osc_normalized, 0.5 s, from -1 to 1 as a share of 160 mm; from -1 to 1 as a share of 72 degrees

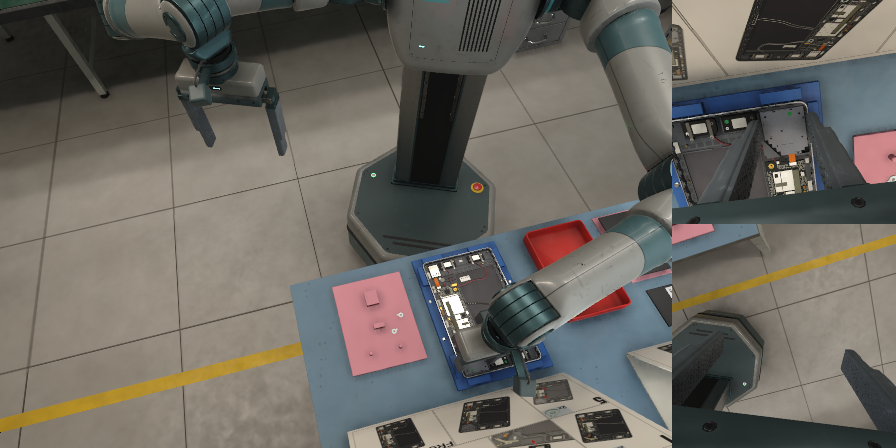R 475 -355 279, 0 0 -100, 0 -100 0, 128. L 725 115 28, 2 -4 -100, 42 -91 5, 49. Base. Camera 952 -47 882, -48 -16 -86, -20 98 -7

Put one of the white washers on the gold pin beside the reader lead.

[0.000, 0.000, 0.000, 0.000, 0.000, 0.000, -1.00, 0.001, 0.004, 0.084, 0.011, 0.004, 0.000, 0.21, 0.000, 0.000, 0.000]
